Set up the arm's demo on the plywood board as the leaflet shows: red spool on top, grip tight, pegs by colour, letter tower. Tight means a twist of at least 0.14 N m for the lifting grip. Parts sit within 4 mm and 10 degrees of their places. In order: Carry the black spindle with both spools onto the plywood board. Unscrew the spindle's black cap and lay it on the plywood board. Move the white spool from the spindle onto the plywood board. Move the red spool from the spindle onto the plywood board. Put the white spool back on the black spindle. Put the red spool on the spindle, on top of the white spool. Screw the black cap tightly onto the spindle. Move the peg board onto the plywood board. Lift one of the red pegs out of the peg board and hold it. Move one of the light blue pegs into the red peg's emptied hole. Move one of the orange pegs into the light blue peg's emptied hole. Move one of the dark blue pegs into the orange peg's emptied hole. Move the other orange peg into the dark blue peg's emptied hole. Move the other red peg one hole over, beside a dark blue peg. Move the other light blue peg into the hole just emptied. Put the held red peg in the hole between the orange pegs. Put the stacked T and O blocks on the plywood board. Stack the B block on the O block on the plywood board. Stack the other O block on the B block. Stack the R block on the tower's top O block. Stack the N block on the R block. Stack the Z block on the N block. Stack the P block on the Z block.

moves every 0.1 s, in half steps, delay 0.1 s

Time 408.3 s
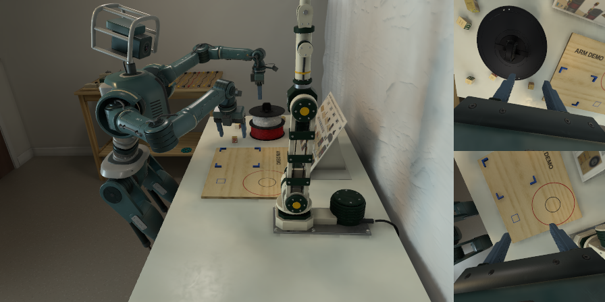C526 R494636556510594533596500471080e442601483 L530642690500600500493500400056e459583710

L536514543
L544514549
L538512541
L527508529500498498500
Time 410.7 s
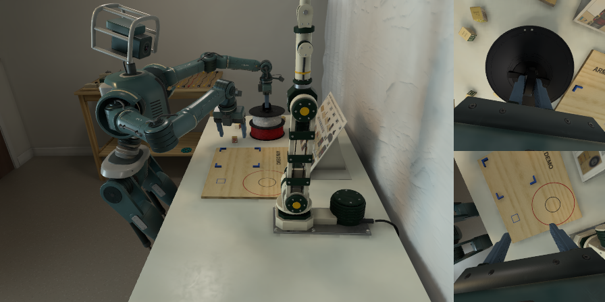C526 R494636556510594533596500471080e442601483 L540660704500600500497500400021e466594705

L500462500
L500444498
L500428492500502498500
L499424478499514496500
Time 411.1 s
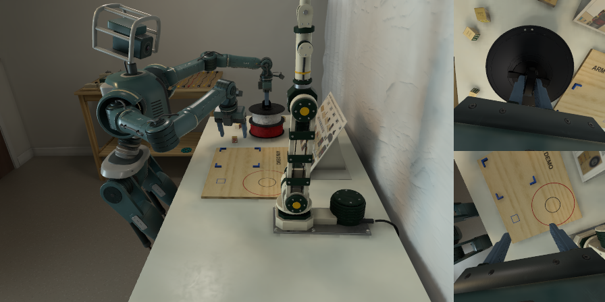C526 R494636557509594533596500471080e442601483 L540653704499600501497501400021e465591705

L498440466500526498500
L498462453500536500500
L495478444500542500500e504486491
L495480442500544498500e503486493
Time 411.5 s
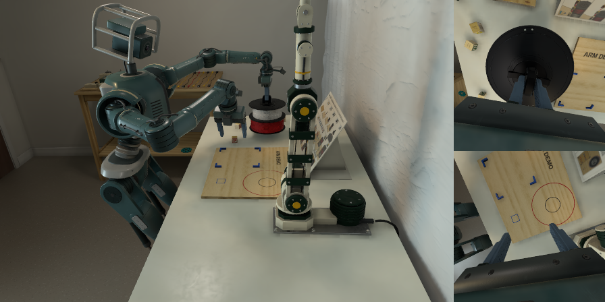C526 R494636557509594533596500471080e442601483 L540648695499600501471501404021e465588704

L495478442500544498500e506488490
L495478444500542500500e507490486
L495480444500542500500e511488483
L495480444500544500500e509490484
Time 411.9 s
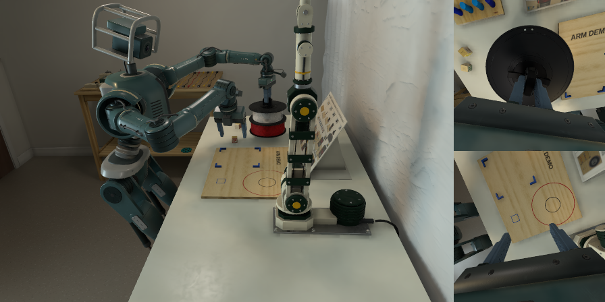C526 R494636557509594533596500471080e442601483 L540647683499600500441500419021e467586701

L497478443500544498500e509490484
L495480444500542498500e511492483
L495480444500542500500e510494481
L493482444502544500500e512492479
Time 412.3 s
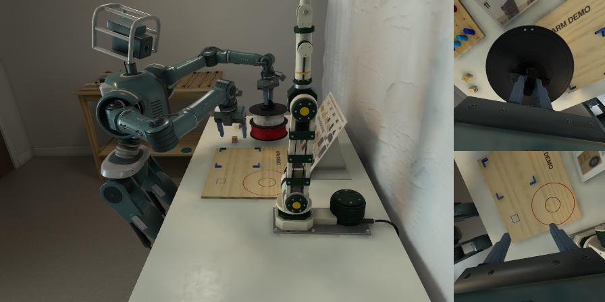C526 R494636557510594533596500471080e442601483 L540646671500600500417500444021e469586698

L495480444502544500500e511492477
L495478444500542500500e513494475
L495480444500542500500e511494475
L495480444500542500500e512494473
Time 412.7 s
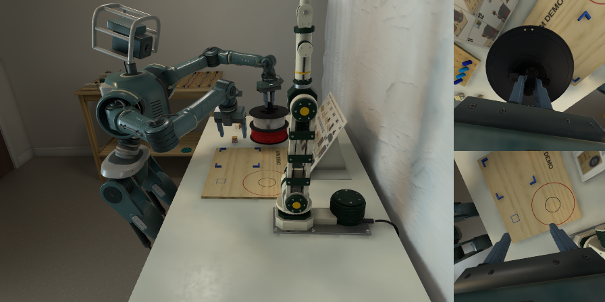C526 R494636556509594533596500471080e442601483 L539646658500600501403500475021e472585692

L496480446500544500500e512490471
L495480444500544500500e510492471
L495480444500542498500e514496470
L495480444500544498500e513496468
